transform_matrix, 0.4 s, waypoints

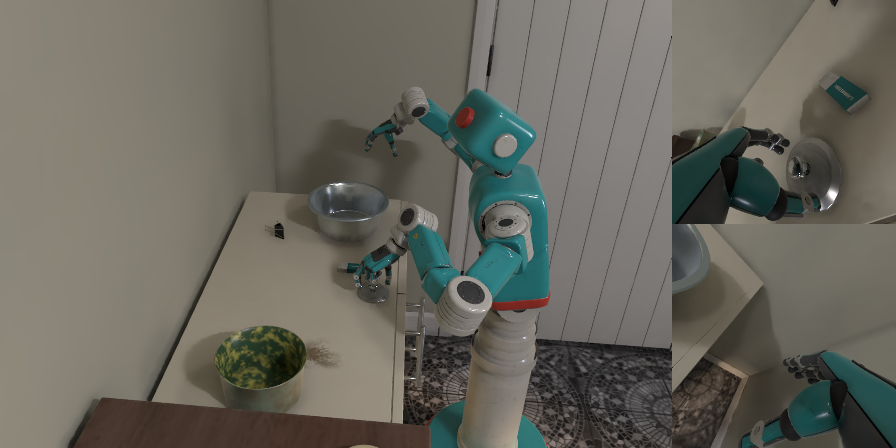R 338 -291 108, 0 0 -100, 94 -34 0, 63, tips 10 -8 81, 14 69 82, 3 70 83, -8 70 80, -19 69 68. L 327 180 30, 0 0 -100, -97 -26 0, 47, tips 10 -3 82, 16 -60 83, 4 -60 83, -7 -26 44, -14 -26 39. Camera 295 1243 812, 9 -85 -52, -99 -11 1
right matrix: 0.338 0.941 0.003 0.338 0.941 -0.338 0.002 -0.291 0.003 0.002 -1.000 0.108; gripper: 0.063; thumb: 0.010 -0.008 0.081; index: 0.014 0.069 0.082; middle: 0.003 0.070 0.083; ring: -0.008 0.070 0.080; little: -0.019 0.069 0.068
left matrix: 0.257 -0.966 0.000 0.327 -0.966 -0.257 0.002 0.180 -0.002 0.000 -1.000 0.030; gripper: 0.047; thumb: 0.010 -0.003 0.082; index: 0.016 -0.060 0.083; middle: 0.004 -0.060 0.083; ring: -0.007 -0.026 0.044; little: -0.014 -0.026 0.039

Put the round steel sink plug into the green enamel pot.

right matrix: 0.338 0.941 0.002 0.338 0.941 -0.338 0.002 -0.291 0.003 0.002 -1.000 0.108
left matrix: 0.258 -0.966 0.000 0.327 -0.966 -0.258 -0.005 0.180 0.004 0.001 -1.000 0.022; gripper: 0.048; thumb: 0.010 -0.002 0.083; index: 0.016 -0.061 0.083; ring: -0.006 -0.026 0.043
